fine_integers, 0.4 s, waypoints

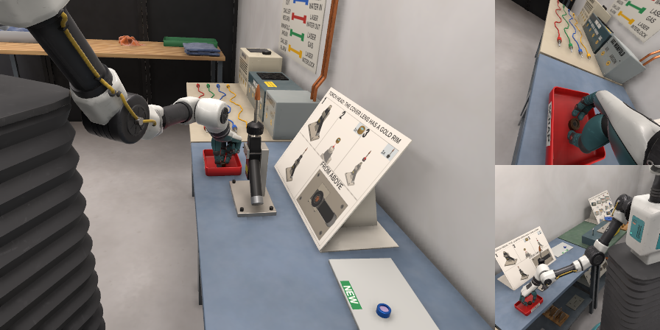R 602 -208 19, 3 0 -100, 100 3 3, 28, tips 15 26 124, 24 69 125, 6 69 125, -10 42 57, -22 41 51. Base. Camera -329 -638 507, 84 31 -43, 37 -93 6
60246,-20790,1884,21758,22416,307,2798,1475,2576,12379,2366,6850,12524,617,6899,12525,-977,4190,5722,-2189,4129,5122,0,0,0

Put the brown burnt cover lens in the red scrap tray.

60328,-20866,2391,21817,22384,268,4045,1473,1625,12379,2368,7175,12521,614,7273,12523,-975,4037,6532,-2154,3911,5863,-5,0,-4
